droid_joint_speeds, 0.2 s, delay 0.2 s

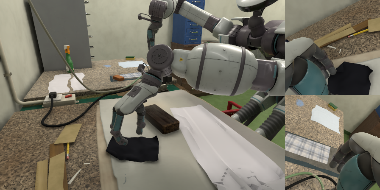R joints 166 46 -121 111 -78 116 -23, 646 -307 233, -1 1 -100, -23 -97 -1, 52, tips 22 21 153, 30 94 154, 6 94 154. L joints 118 46 -78 83 50 -77 61, 946 331 62, 0 2 -100, -92 -40 -1, 49, tips 21 -21 153, 30 -90 155, 6 -91 154. Torso joints 285. Camera 1053 833 402, -27 -89 -37, -96 29 -2

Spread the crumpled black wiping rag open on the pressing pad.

[0.00, 0.00, 0.00, 0.00, 0.00, 0.00, 0.00, 0.56, 0.000, 0.000, 0.000, 0.000, 0.000, 0.000, 0.000, 0.000, 0.000, 0.02, -0.03, -0.08, -0.04, 0.02, 0.03, 0.07, 0.65, 0.000, -0.022, 0.001, 0.000, -0.002, 0.001, 0.000, 0.000, 0.000, 0.000]
